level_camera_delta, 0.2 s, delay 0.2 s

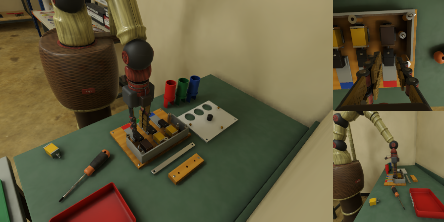R -59 490 480, 0 100 0, -76 0 -65, 28. Base. Camera 581, 6 64 76, 100 -9 0

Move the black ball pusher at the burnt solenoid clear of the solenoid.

R500538499500499500500 B500500500
